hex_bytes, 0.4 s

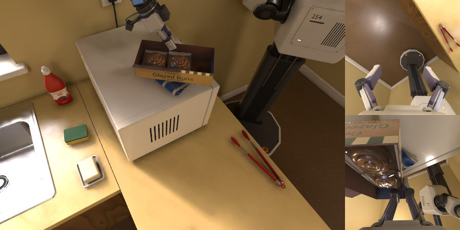R 15 473 598, 52 85 -7, 13 0 99, 0. L 767 444 276, 0 100 0, -96 0 27, 96. Camera 844, 3 84 55, 100 -4 0

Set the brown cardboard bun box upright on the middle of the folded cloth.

8968858937E67EB7B8FFF801801800800800800000
